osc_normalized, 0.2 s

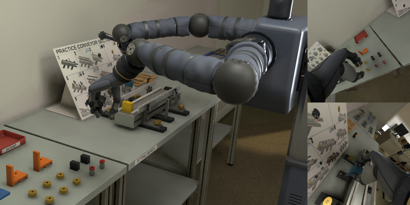R 651 -132 155, 0 0 -100, 1 -100 0, 23, tips 15 29 124, 23 66 125, 6 67 125, -10 43 56, -22 42 51. L 391 432 221, 0 0 -100, -100 -9 0, 21, tips 15 -28 125, 24 -65 125, 6 -64 125, -10 -40 66, -21 -39 60. Base. Camera -268 1424 684, 43 -84 -33, -88 -48 7

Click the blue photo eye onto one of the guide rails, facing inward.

[0.002, -0.001, -0.034, 0.000, 0.000, 0.000, 0.83, 0.000, 0.000, 0.000, 0.000, 0.000, 0.000, 0.000, 0.000, 0.000, 0.000, 0.000, 0.000, 0.000, 0.000, 0.000, 0.000, 0.000, 0.000, 0.000, 0.000, 0.000, 0.56, 0.000, 0.000, 0.000, 0.000, 0.000, 0.000, 0.000, 0.000, 0.000, 0.000, 0.000, 0.000, 0.000, 0.000, 0.000, 0.000, 0.000, 0.000]
